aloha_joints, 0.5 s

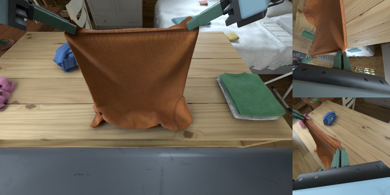R joints 132 53 -71 122 -84 65 22, 480 -112 1137, 44 59 -68, 80 -60 0, 3. L joints 120 63 -58 123 100 -71 11, 477 186 1129, 44 -58 -68, 80 61 0, 4. Torso joints 376. Base. Head 0 58. Camera 194 0 1263, 53 0 -85, 0 -100 0
[2.086, 1.103, -1.006, 2.143, 1.751, -1.231, 0.191, 0.03, 2.298, 0.933, -1.245, 2.135, -1.468, 1.131, 0.377, 0.03, 0.376, 0.000, 0.000, 0.000, 0.001, 1.012]

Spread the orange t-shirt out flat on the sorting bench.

[2.038, 0.955, -1.153, 2.019, 1.420, -1.248, 0.432, 0.00, 2.228, 0.801, -1.379, 1.983, -1.751, 1.166, 0.600, 0.00, 0.376, 0.000, 0.000, 0.000, 0.001, 1.010]
